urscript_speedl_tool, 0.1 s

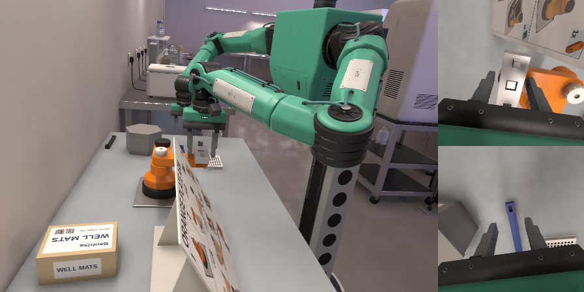R -129 423 1354, 0 100 -1, 98 0 21, 46. L -20 310 803, 0 100 0, -99 0 -12, 53. Base. Camera 515, 3 34 94, 100 -9 0

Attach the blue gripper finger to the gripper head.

speedl(in_tool([0.000, 0.000, 0.000, 0.00, 0.00, 0.00]), a=5) # right
rq_move(149) # right
speedl(in_tool([0.003, 0.003, -0.051, 0.00, 0.00, 0.00]), a=5) # left
rq_move(132) # left
set_base([0.000, 0.000, 0.00])
